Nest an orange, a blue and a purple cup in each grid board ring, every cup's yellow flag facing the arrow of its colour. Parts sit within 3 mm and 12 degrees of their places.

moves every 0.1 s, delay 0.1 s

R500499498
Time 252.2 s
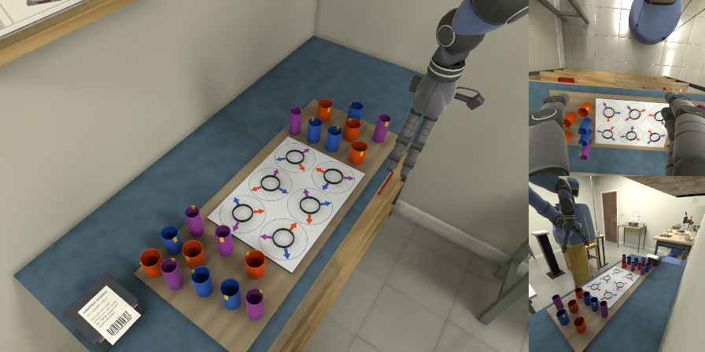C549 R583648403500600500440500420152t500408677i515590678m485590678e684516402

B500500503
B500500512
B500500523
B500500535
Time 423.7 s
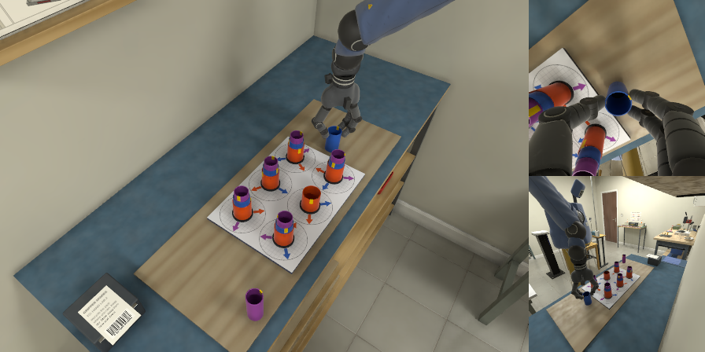C549 R554699469500600500596500527035t500471676i515529678m485529678e621537418

R501482499500506500500
R500472498500509500500i500493498m500493498
R499464495500511500500
R497458489500511500500
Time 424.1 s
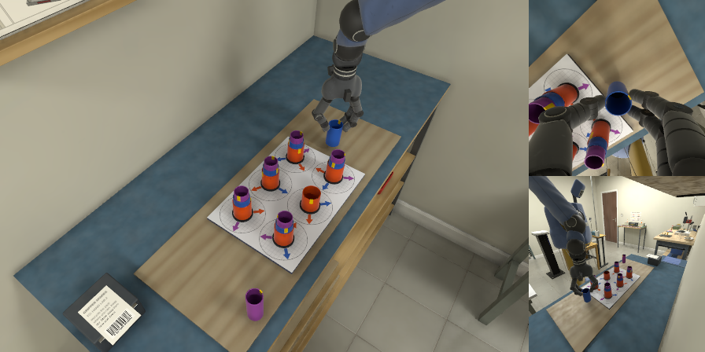C549 R554690468500600500599500517035t500471676i515529678m485528678e624533415

R495456482500511500500
R491460472500511500500e510487490
R488467465500511500500
R486476459500511500500
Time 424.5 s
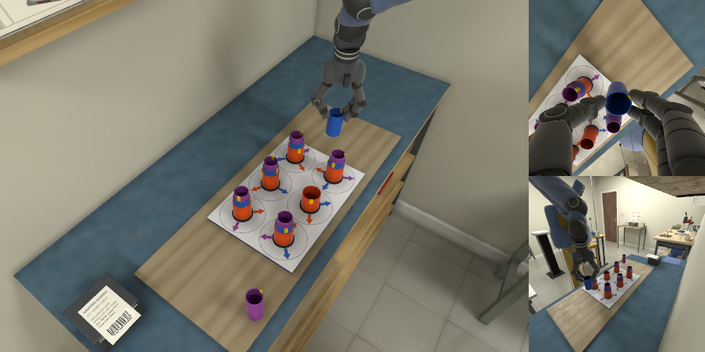C549 R550673459500600501600500500035t500471676i515529678m485528678e629524409

R485484456499510500500
R484491454498510500500
R484495453497511501500
R483498452496511501500
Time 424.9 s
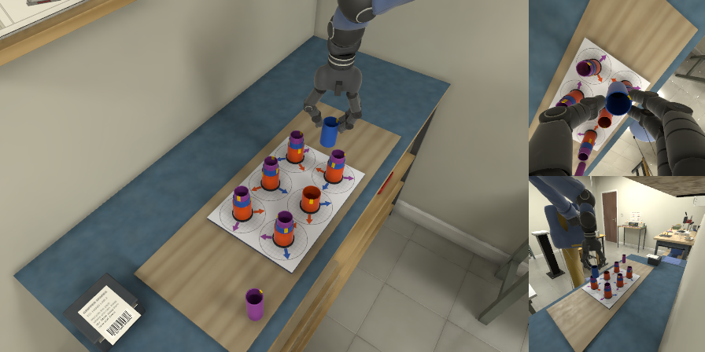C549 R543667440500600500599500484035t500471676i515529678m485528678e632521406

R484501453496511501500
R485506454496511501500
R486510456496511501500
R488516465496510501500
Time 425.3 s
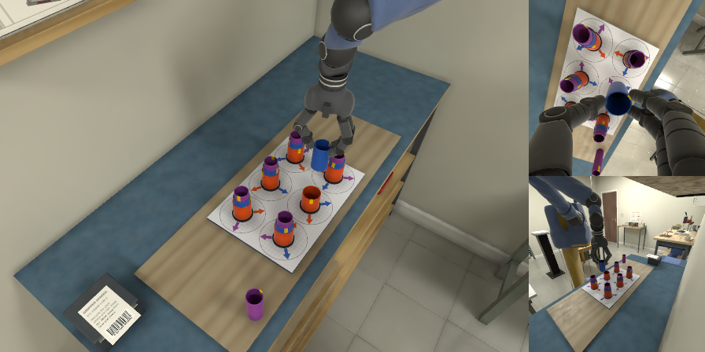C549 R535669420498600495594501467035t500471676i515529678m485528678e632525409

R492520477497510502500
R497518487497509501500
R500513494497507501500
R501507498498504501500
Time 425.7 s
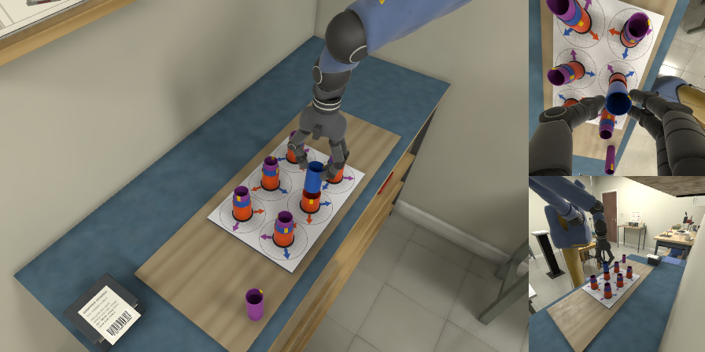C549 R531677412496600491589500454035t500471676i515529678m485528678e630533415

hold
hold
hold
R501503499499502500500
R501507500497503500500
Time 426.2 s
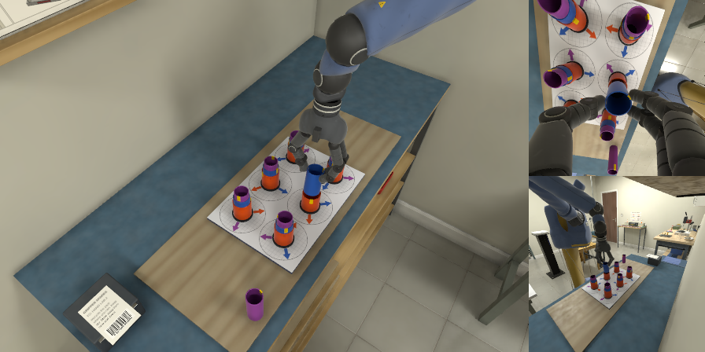C549 R531679411495599490588500452035t500471676i515529678m485528678e630535416

R501506501
R502503501
R503500501
R503499501
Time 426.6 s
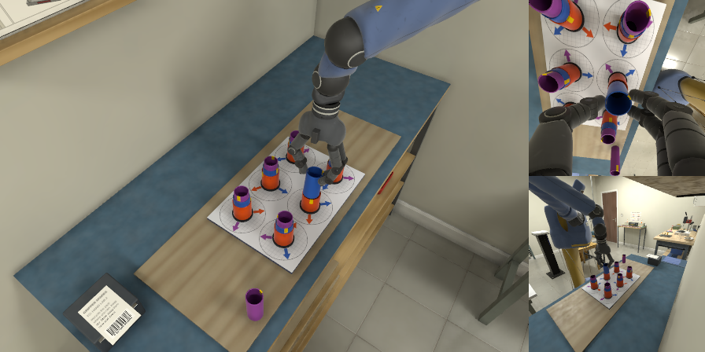C549 R531682412494599488586499450035t500471676i515529678m485528678e630537417

R501501499503500498500
R499505495506500497500
R497510493507500497500
R498514494506500497500
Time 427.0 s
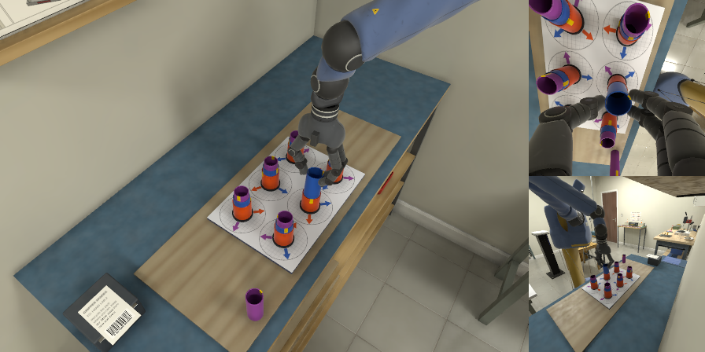C549 R531683412497600492586499450035t500471676i515529678m485528678e627537418

R499520496
R501524498501500499500
R502520499
R502512499
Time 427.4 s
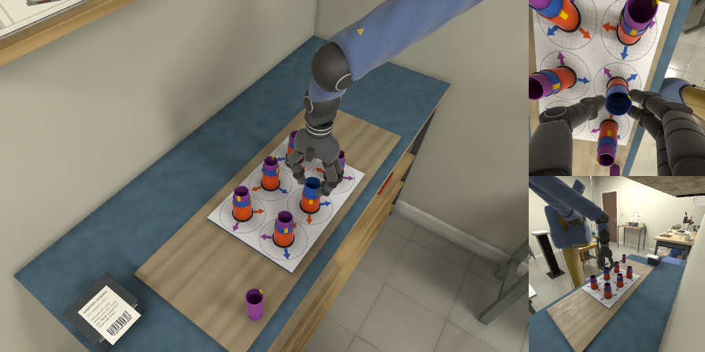C549 R530692410500600497586498449035t500471676i515529678m485528678e619542421

R501504498
hold
R501499499
hold
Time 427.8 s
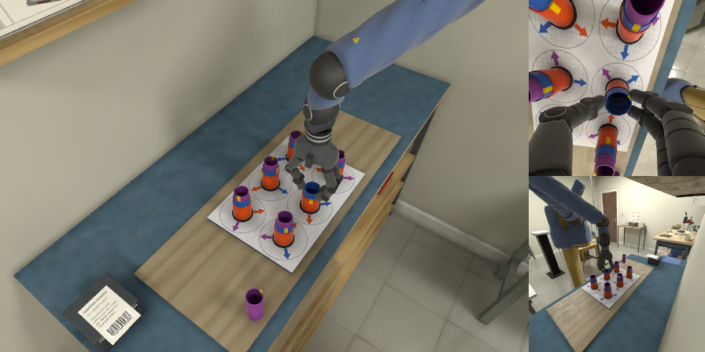C549 R530696410500600497586498449035t500471676i515529678m485528678e618545422

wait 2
Rt500504499i500497499m500497499
Rt500499500i500499500m500499500
Rt500498500i500501500m500501500
Rt500497500i500503500m500503500
Rt500497500i500504500m500504500
Rt500492500i500508500m500508500
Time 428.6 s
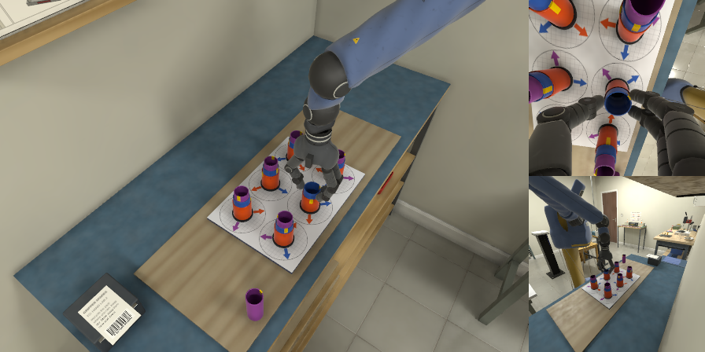C549 R530696410500600497586498449040t500468676i515531678m485530678e618545422

Rm500507500
hold
hold
Rt500499500m500501500
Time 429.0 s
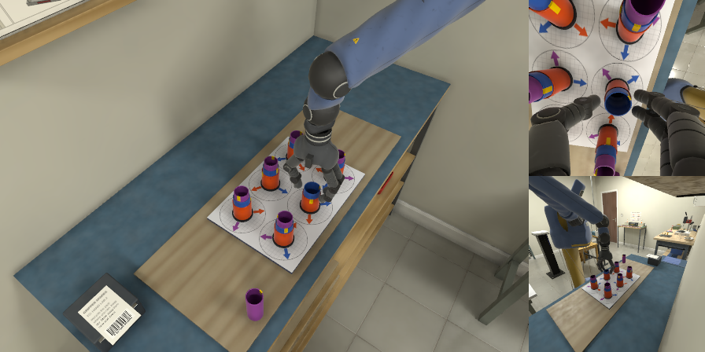C549 R530696410500600497586498449055t500461676i515538678m485538678e618545422

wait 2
R501490499
R501480498
R499471495
R496467489
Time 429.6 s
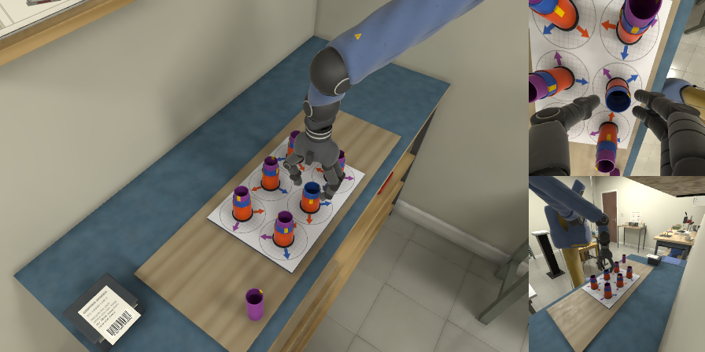C549 R530692410500600497586498449055t500460676i515538678m485538678e619542421

R488473474
R482485459500499500500
R477496452500498500500
R477501450500498500500
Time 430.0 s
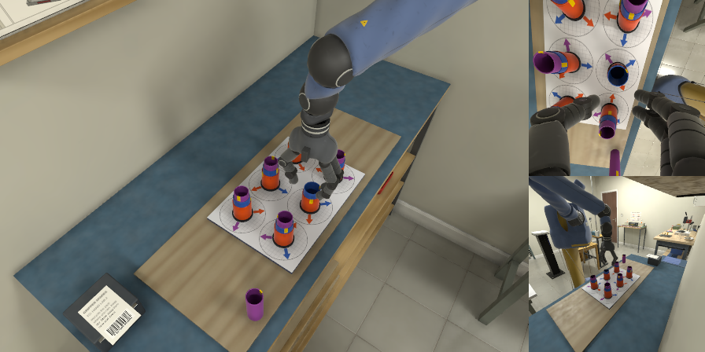C549 R525681400500600498587499450055t500460676i515538678m485538678e617540419

R478501452500498500500
R480500454499498500500
R483500459e470526507
R485501466499499501500e473524505
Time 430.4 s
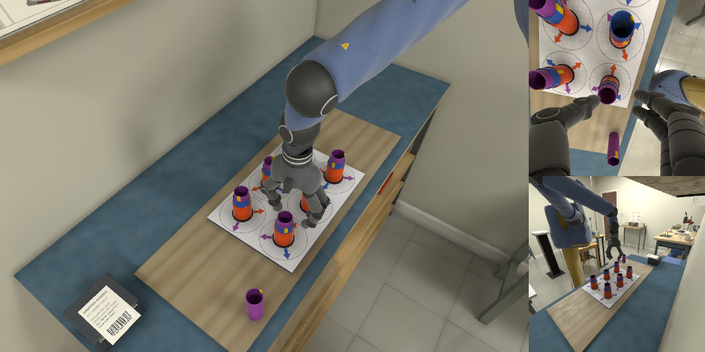C549 R514682380501600498588498453055t500460676i515538678m485538678e602548422

R486501469500498501500e474515501
R487500470
R487499469500499500500
R487499470e469482482
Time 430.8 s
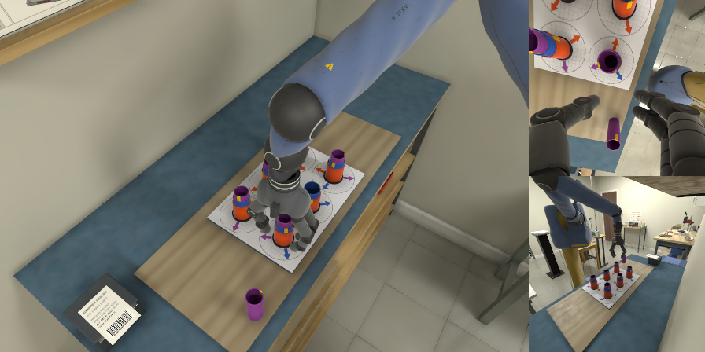C549 R507683366500600498589499454055t500460676i515538678m485538678e589553422

R486500469500499501500e467472475
R484499465500498501500e465477474
R483500461
R483501463499498501500
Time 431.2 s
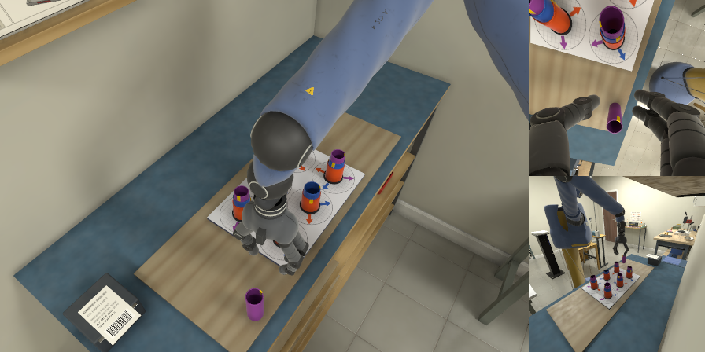C549 R499684352501600500590499456055t500460676i515538678m485538678e571542411

R485502467500498501500
R489503474
R493505482499499501500
R497504492499499501500
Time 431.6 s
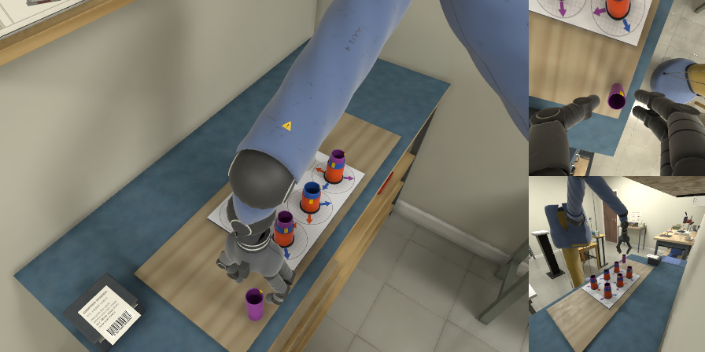C549 R492685338501600501591500458055t500460676i515538678m485538678e556537400

hold
hold
hold
hold
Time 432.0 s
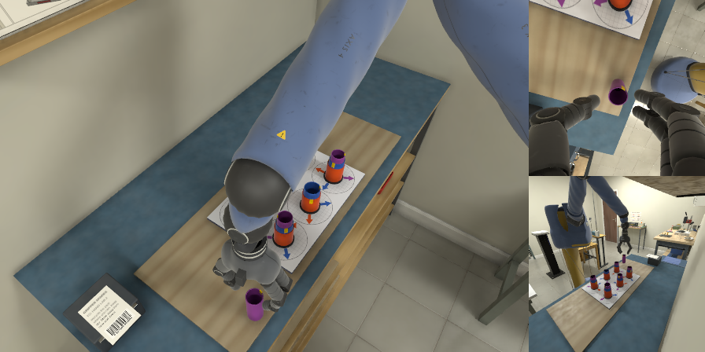C549 R491687336500600500591500459055t500460676i515538678m485538678e554538399

R501499498
R501501499
R501506499
R501511499
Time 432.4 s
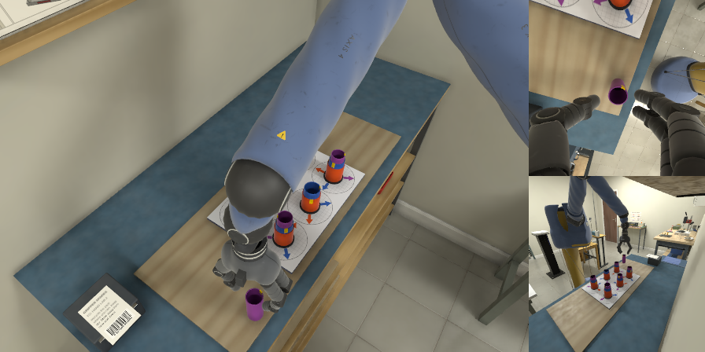C549 R491687336500600500591500459055t500460676i515538678m485538678e553538399

R501512499
R501510499
R502509499
R502507499
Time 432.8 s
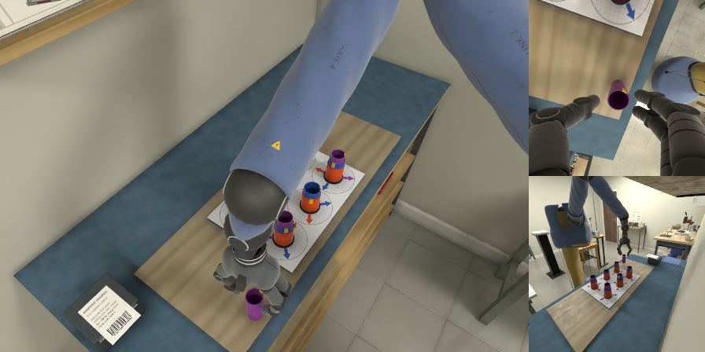C549 R491693336500600500591500459055t500460676i515538678m485538678e550540399

hold
R501499499
hold
hold
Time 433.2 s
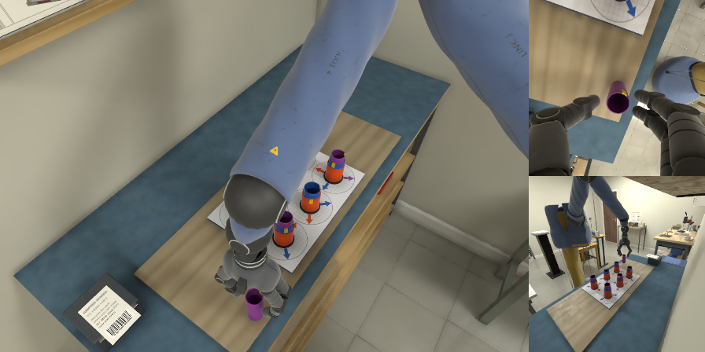C549 R491695336500600500591500459055t500460676i515538678m485538678e549541399

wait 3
R502499499
hold
hold
R501498499t500501500i500498500m500498500
Rt500510500i500490500m500490500
Rt500512500i500488500m500488500
Rt500512500i500488500m500488500
Rt500501500i500499500m500499500
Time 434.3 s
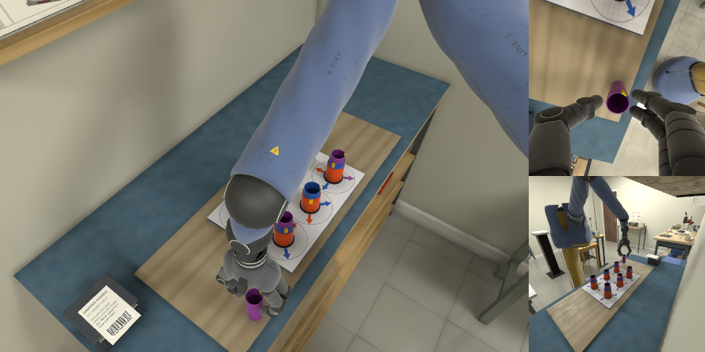C549 R491695336500600500591500459040t500468677i515531678m485531678e549541399

Rt500504499i500497499m500497499
Rt500507498i500495498m500496498
Rt500510497i500492498m500492498
hold
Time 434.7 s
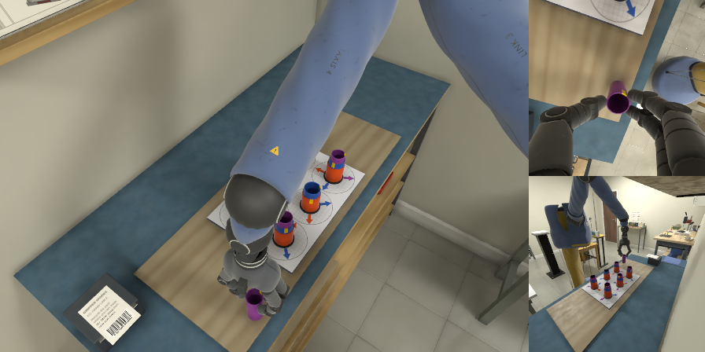C549 R491695336500600500591500459031t500473676i515527678m485526677e549541399

R501493499500497500500t500505499i500494499m500496500
R502484500500493500500t500504499m500497500
R503474503500490500500
R505467507501488500500i500495499
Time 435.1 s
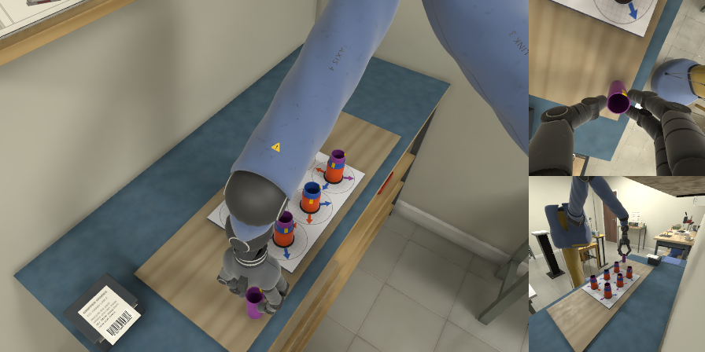C549 R491692336500600500593500463029t500473676i515526678m485524678e551540399

R508463514501488500500m500497499
R511462522500488500500t500506498i500494498e539500522
R514466528500488499500t500507498i500493498m500496498e542507527
R517474532501489499500m500495498
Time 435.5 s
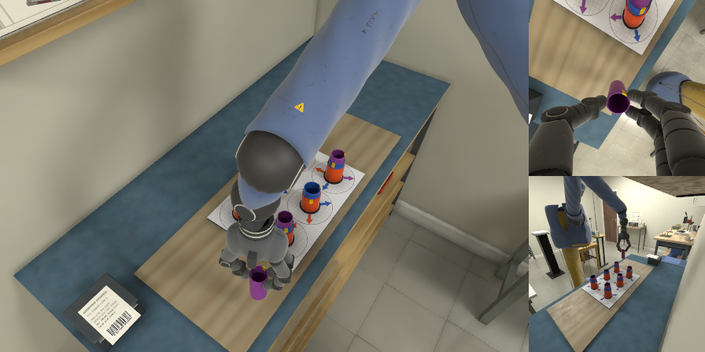C549 R494677343499600500598501481029t500473676i515526678m485524678e566535404

R517479534501489499500t500508498i500492498
R517483534501489499500
R518486535501489499500e536502513
R519489539501489499500e537481499
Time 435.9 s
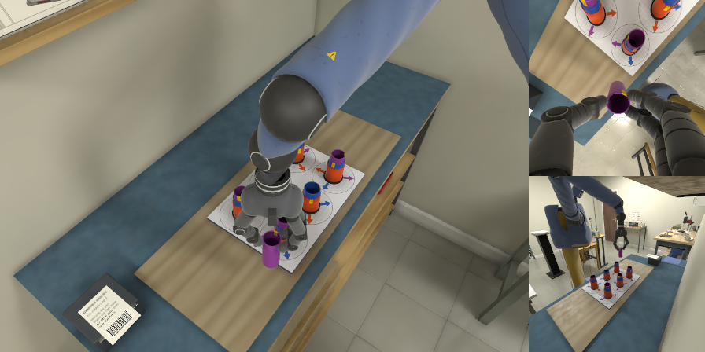C549 R502668357500600499600500498029t500474676i515526678m485524677e585538414

R521491543501488499500e538473493
R523491546500487499500e540484498
R524493548499487499500
R524495548499487498500
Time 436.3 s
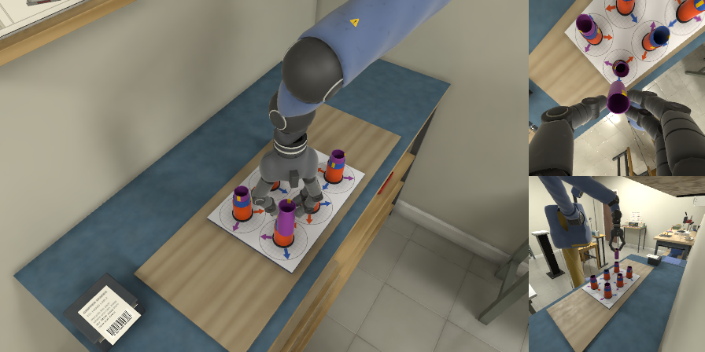C549 R511664375500600498599500517029t500474676i515526678m485524677e603531413

R523496548499487498500
R522497546498486498500
R522497546498486498500
R520502540499487498500e511492495
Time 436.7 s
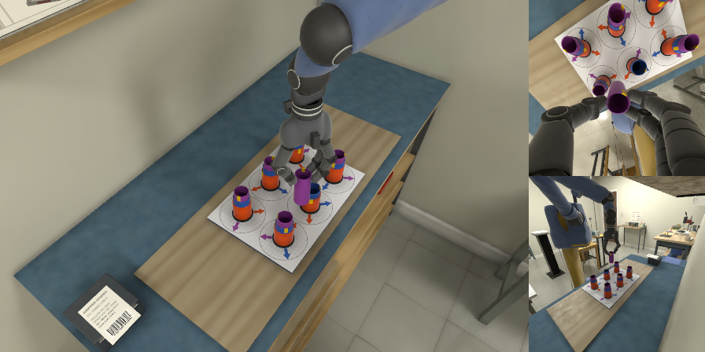C549 R522663396503600494593500537029t500474676i515526678m485524677e618529413

R516509531499487499500e502497498
R511514520498488499500
R506514510498490499500
R503510503499494500500
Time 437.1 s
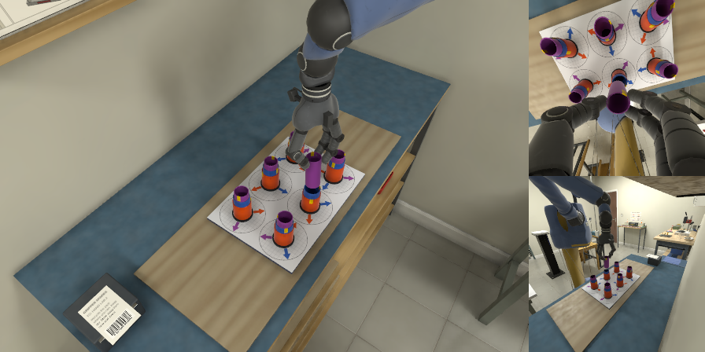C549 R529667410505599491584500554029t500474676i515526678m485524677e622527411

R501503500501498500500t500506498i500493498m500496499
Rt500505499i500495499m500497500
hold
hold
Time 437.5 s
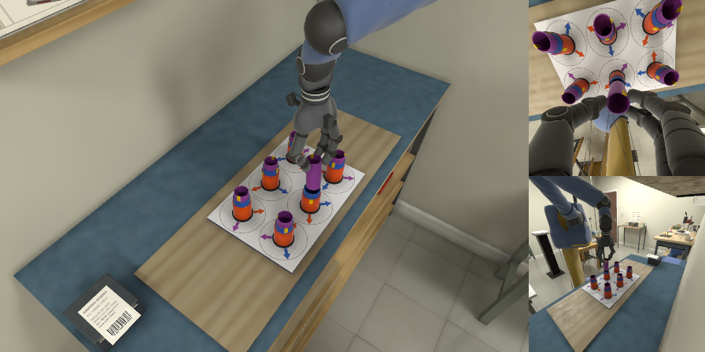C549 R529670411506599491581500559029t500473676i515526678m485524677e620528412

R501501499
R502505499499501499500
R502506499
R500504500
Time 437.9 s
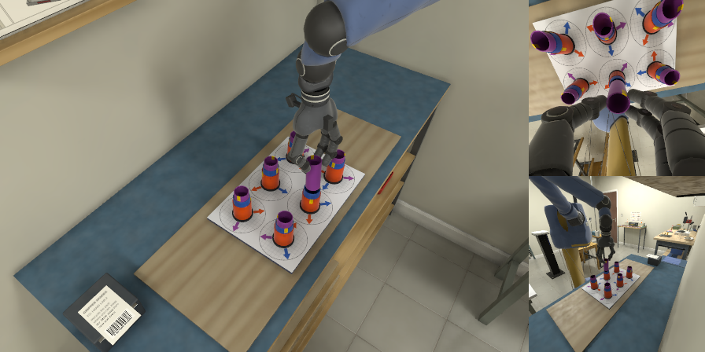C549 R530671411507599491581500559029t500473677i515526678m485524678e619529413

R500501501
R499500501
R501501499502500501500
R503503496504500503500
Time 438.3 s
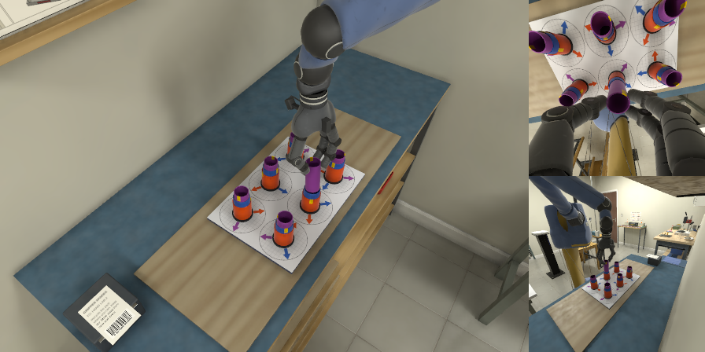C549 R529673412507599490581500558029t500473677i515526678m485524678e618530413

R505506494505500505500
R507510493506500505500
R505517494504500503500
R502523496502500502500t500506498i500493498
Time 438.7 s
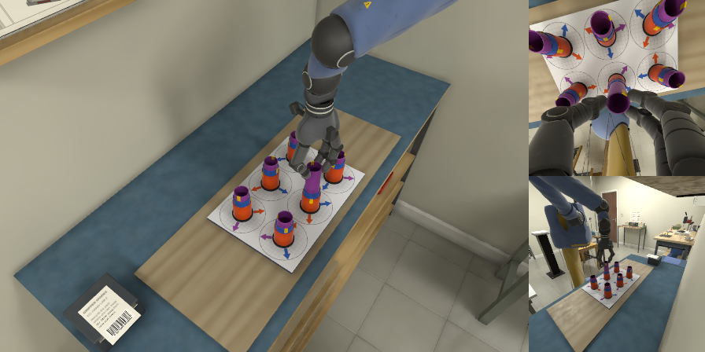C549 R530677410502600498581500558029t500473677i515526678m485524678e621531414

R501525498i500494499m500497499
R502522499
R502517499t500507498i500493498m500496498
R502511499t500505498i500494498
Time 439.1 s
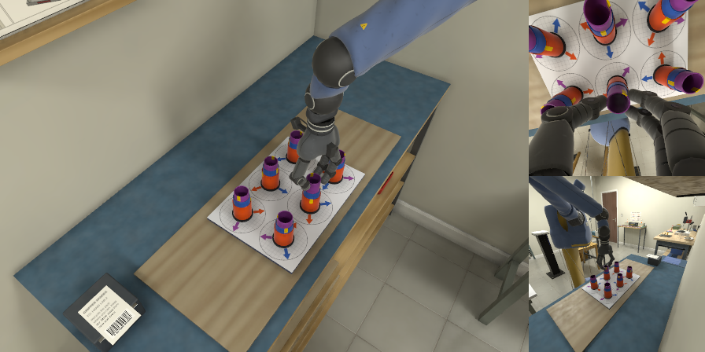C549 R531687410501600499581500558029t500474676i515526678m485524678e619536417

R501505499m500497499
hold
hold
Rt500505499i500495499
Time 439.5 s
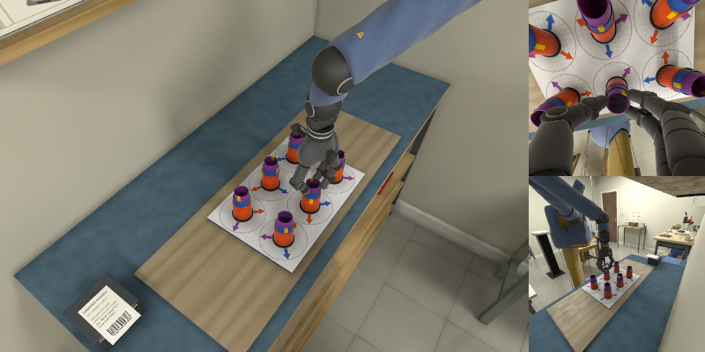C549 R531691410501600499581500558029t500473676i515526678m485524677e617539419

Rt500502500i500498500m500499500
Rt500499500i500501500m500500499
Rt500498500i500502500m500502500
Rt500497500i500503500m500503500
Rt500496500i500504500m500504501
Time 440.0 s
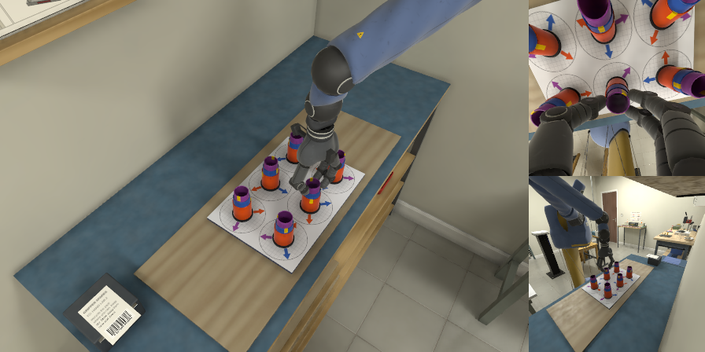C549 R531691410501600499581500558032t500471676i515527678m485525677e618539419

Rt500493500i500507500m500509501
hold
Rt500496500m500506500
Rt500498500m500503500
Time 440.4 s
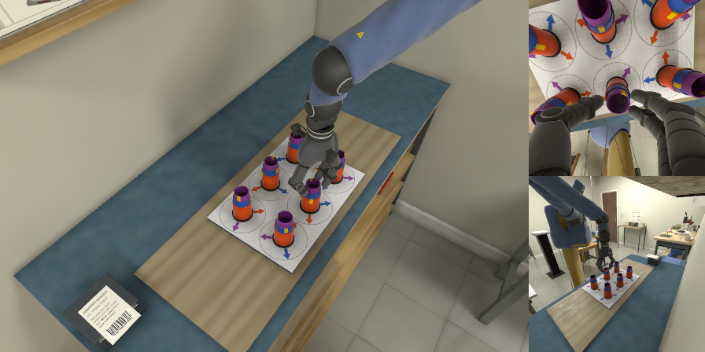C549 R531691410501600499581500558045t500465677i515534678m485532678e617539419

hold
hold
R501491499
R501482499
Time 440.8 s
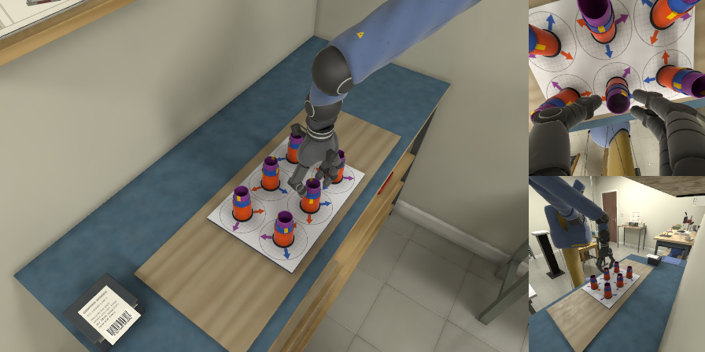C549 R531691410501600499581500558049t500463677i515535678m485535678e617539419

R501472499
R502464498
R501456499
R501451498
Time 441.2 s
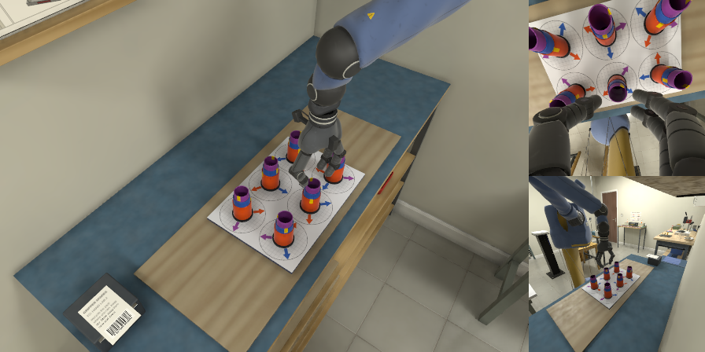C549 R531678409500600500581500558049t500463677i515535678m485535678e622532415

R504450495
R508454490
R512467483
R515480479
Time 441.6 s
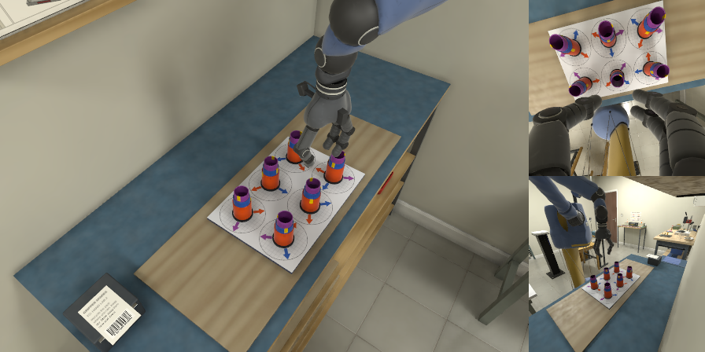C549 R533658406500600500581500558049t500463677i515535678m485535678e630521406

R514492481
R511498486
R506499492
hold
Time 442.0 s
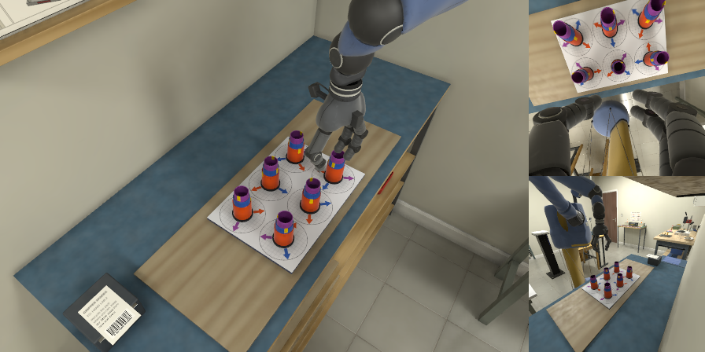C549 R538655399500600500581500558049t500463677i515535678m485535678e635518403

hold
hold
hold
hold
